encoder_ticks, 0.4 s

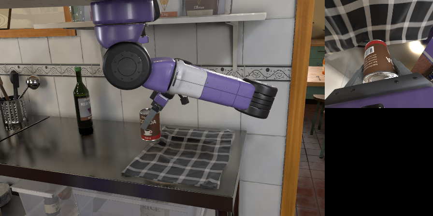R joints 20 70 -93 127 -89 71 -36, 494 342 994, -42 37 -83, -64 -76 -1, 80. Torso joints 478. Camera 56 -740 1416, 41 86 -30, 90 -44 -5
2276,2846,992,3489,1040,2858,1639,80,478

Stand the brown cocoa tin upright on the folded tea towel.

2417,2864,996,3447,1129,2911,1460,66,478
